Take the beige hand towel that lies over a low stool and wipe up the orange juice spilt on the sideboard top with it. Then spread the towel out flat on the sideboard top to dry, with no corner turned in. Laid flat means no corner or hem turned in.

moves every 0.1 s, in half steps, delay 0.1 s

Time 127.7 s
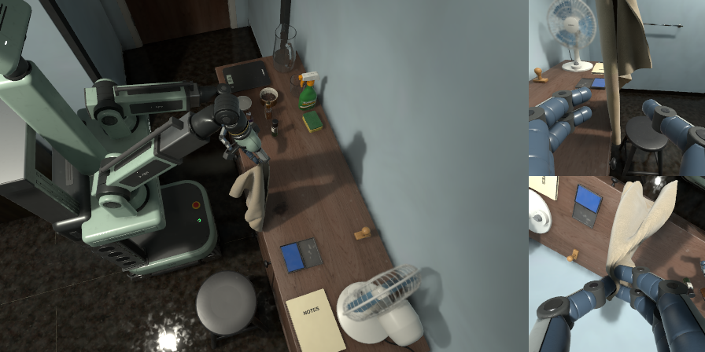C563 R499727378533594494437526573000t500492643i512505646m488503646e460685379 L475784425529513405404500471054t500536645i512465646m488465646e434771476

R536488491504528499500 L517492466
R532488493504524499500 L513492470498498500500
R523492496504518499500 L509494479
R515494496502514500500 L506496485
L503496492
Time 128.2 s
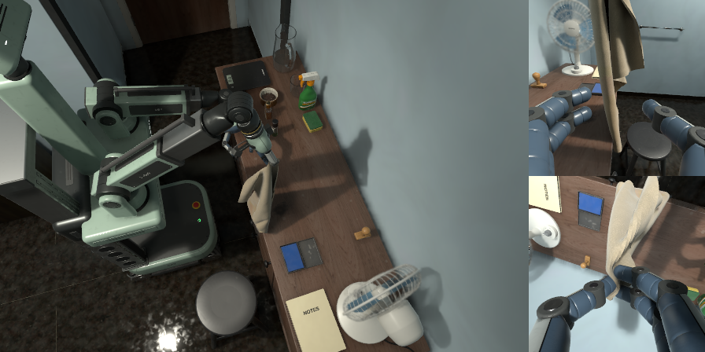C563 R505725376532594492451524584000t500492643i512505646m488503646e466682379 L478782418530511405405500470054t500536645i512465646m488465646e436770471

hold
hold
R500498500
hold
hold
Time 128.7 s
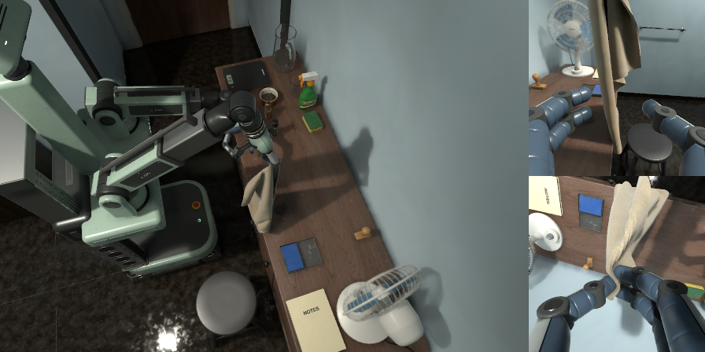C563 R506725375531595491453524585000t500492643i512505646m488503646e467682379 L478782417530511405405500470054t500536645i512465646m488465646e436770471

hold
hold
hold
hold
hold
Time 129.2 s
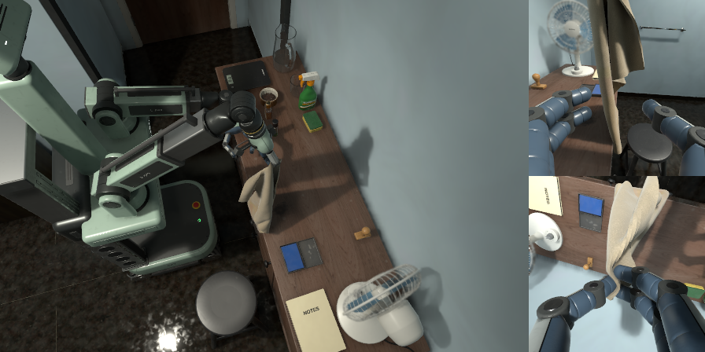C563 R506725375531595491453524585000t500492643i512505646m488503646e467682379 L478782418530511405405500470054t500536645i512465646m488465646e436770471

hold
hold
hold
hold
hold
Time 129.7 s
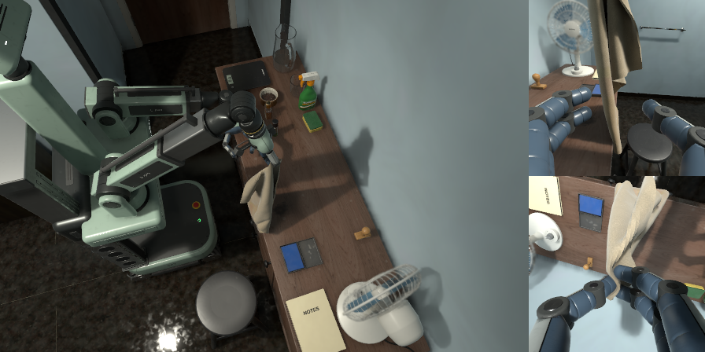C563 R506725375531595491453524585000t500492643i512505646m488503646e467682379 L478782418530511405405500470054t500536645i512465646m488465646e436770471

hold
hold
hold
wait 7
R502490502 L502492502
R504480503502500498500 L503482505
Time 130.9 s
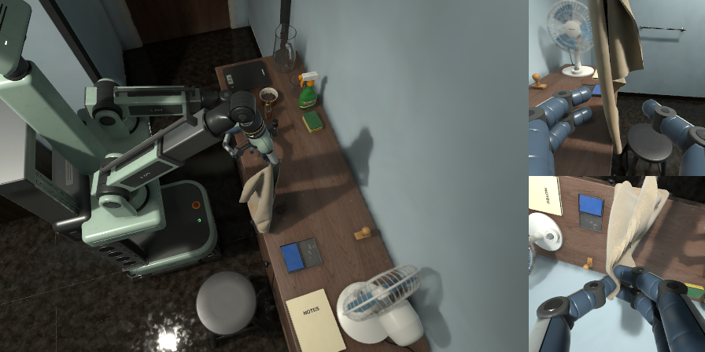C563 R506725375531595491453524585000t500492643i512505646m488503646e467682379 L478782418530511405405500470054t500536645i512465646m488465646e436770471

R507464505503502496500 L507466507
R511450506505502495500 L508452511
R515434508505504493500 L510436516
R519424511506504491500 L511426518
R519420511506504491500 L513422518
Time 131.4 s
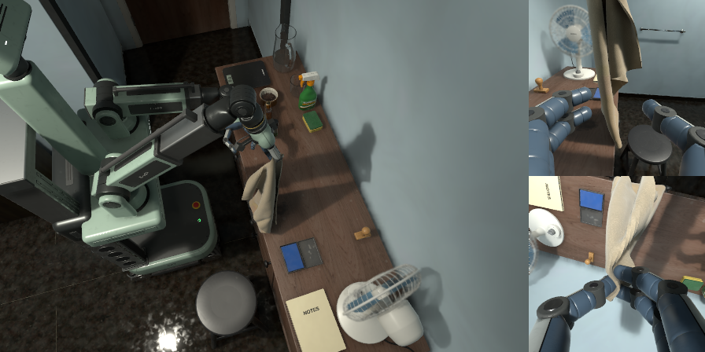C563 R508716376534594493455523586000t500492643i512505646m488503646e468673379 L480773420530511405405500470054t500536645i512465646m488465646e437762473

R518420513505502493500 L513422518
R517424511505502495500 L512426516
R515428510505502495500 L512430516
R515432510 L510434514
R515436510503502496500 L510438514
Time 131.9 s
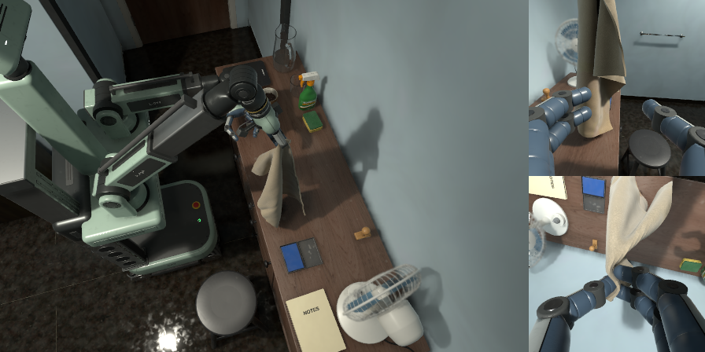C563 R512700379539592496457522588000t500492643i512505646m488503646e471660380 L483758423530512405405500470054t500536645i512465646m488465646e440750475

R513442508 L508444513
R511452506503500496500 L508452511
R507462505 L507464509
R506472503 L503474505
L501484504
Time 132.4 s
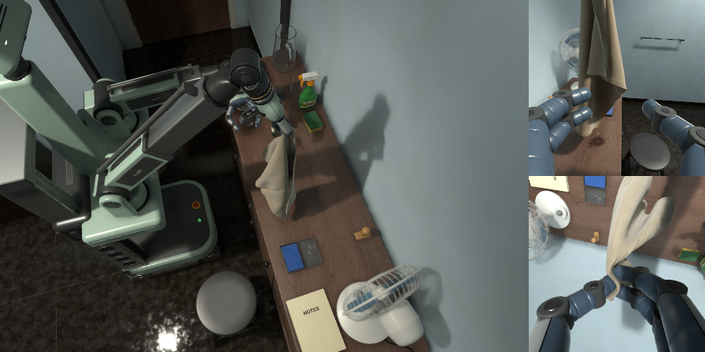C563 R514690380540591497458522588000t500492643i512505646m488503646e473651381 L485748425530511405405500470054t500536645i512465646m488465646e442743477

L500492502
hold
hold
hold
hold
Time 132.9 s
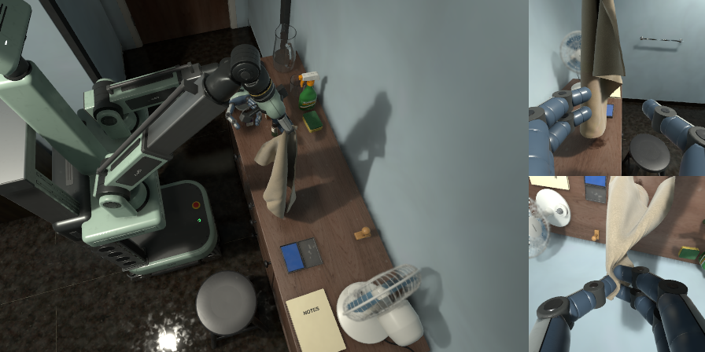C563 R515688380541591497458522588000t500492643i512505646m488503646e473651381 L485747426530511405405500470054t500536645i512465646m488465646e442743477

hold
hold
hold
hold
hold
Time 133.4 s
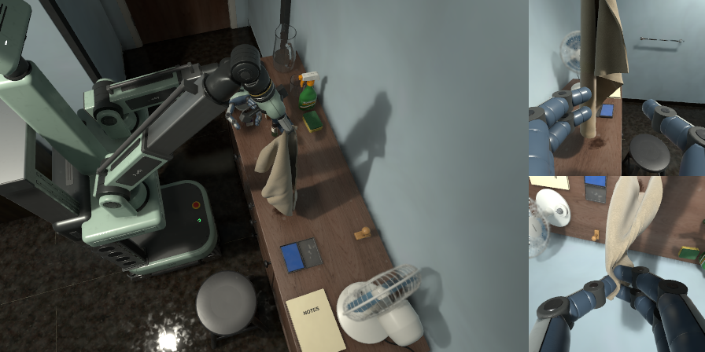C563 R515689380541591497458522588000t500492643i512505646m488503646e473651381 L485747426530511405405500470054t500536645i512465646m488465646e442743477

hold
hold
hold
hold
hold
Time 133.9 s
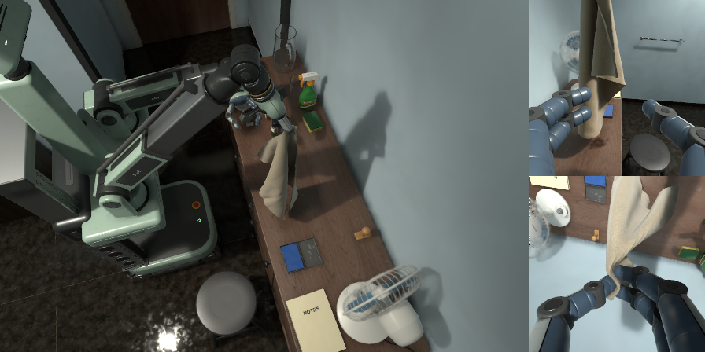C563 R515689380541591497458522588000t500492643i512505646m488503646e473651381 L485747426530511405405500470054t500536645i512465646m488465646e442743477

hold
hold
hold
hold
hold
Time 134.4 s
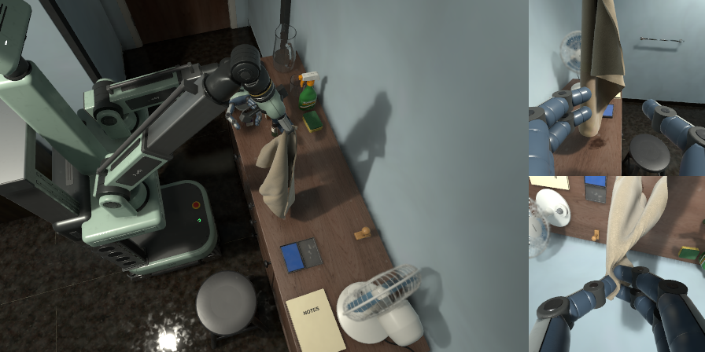C563 R515689380541591497458522588000t500492643i512505646m488503646e473651381 L485747426530511405405500470054t500536645i512465646m488465646e442743477

hold
hold
hold
hold
hold
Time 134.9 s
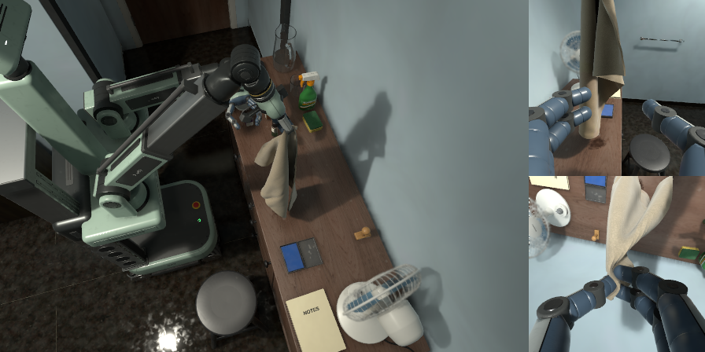C563 R515689380541591497458522588000t500492643i512505646m488503646e473651381 L485747426530511405405500470054t500536645i512465646m488465646e442743477

hold
hold
hold
hold
hold
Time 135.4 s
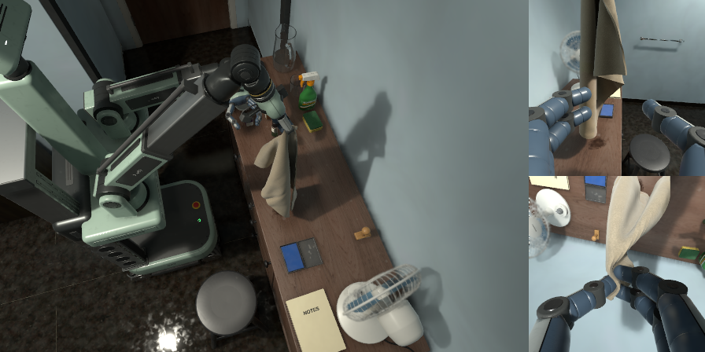C563 R515689380541591497458522588000t500492643i512505646m488503646e473651381 L485747426530511405405500470054t500536645i512465646m488465646e442743477

hold
hold
hold
hold
hold
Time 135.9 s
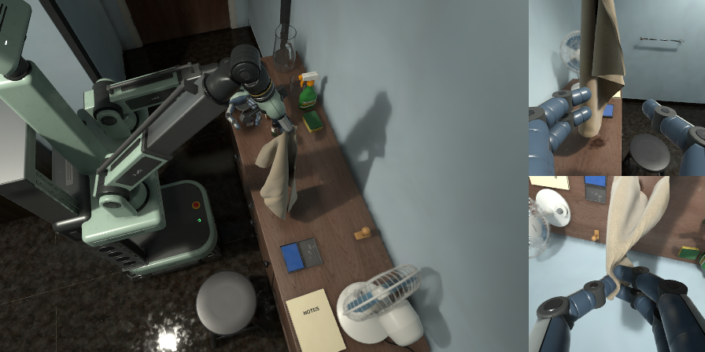C563 R515689380541591497458522588000t500492643i512505646m488503646e473651381 L485747426530511405405500470054t500536645i512465646m488465646e442743477

hold
hold
hold
hold
hold
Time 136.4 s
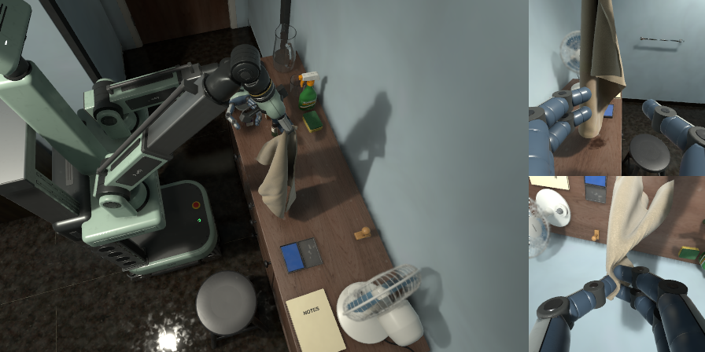C563 R515689380541591497458522588000t500492643i512505646m488503646e473651381 L485747426530511405405500470054t500536645i512465646m488465646e442743477

hold
hold
hold
hold
hold
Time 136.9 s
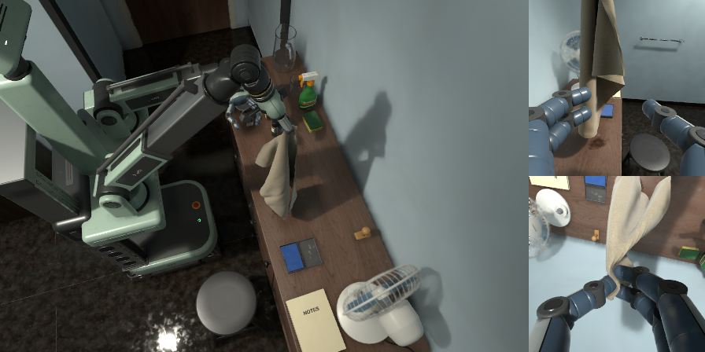C563 R515689380541591497458522588000t500492643i512505646m488503646e473651381 L485747426530511405405500470054t500536645i512465646m488465646e442743477

hold
hold
hold
hold
hold
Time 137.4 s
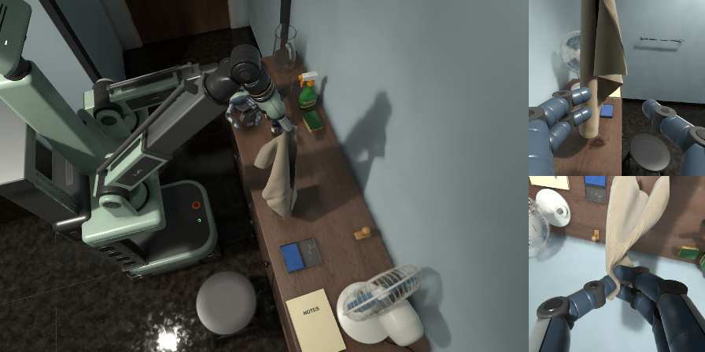C563 R515689380541591497458522588000t500492643i512505646m488503646e473651381 L485747426530511405405500470054t500536645i512465646m488465646e442743477

hold
hold
hold
hold
hold
